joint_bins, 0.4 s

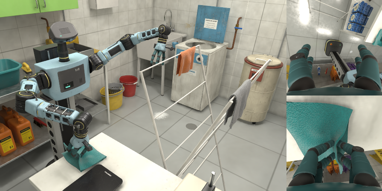R joints 100 39 -108 66 104 -97 120, 530 -299 901, -26 -7 -96, -8 -99 10, 0, tips 18 -6 131, 19 10 132, -19 12 130, -19 -1 129. L joints 143 57 -129 54 -52 111 -78, 468 450 1155, 3 -33 -94, 22 -92 33, 112, tips 19 66 131, 19 -66 131, -19 -66 131, -19 66 131. Torso joints 633. Camera 1311 -775 1701, -54 69 -48, 78 63 2

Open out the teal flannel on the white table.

125 79 103 80 123 95 119 1 128 128 128 128 128 128 128 128 128 128 128 128 128 128 128 129 128 128 128 255 128 128 128 128 128 128 128 128 128 128 128 128 128
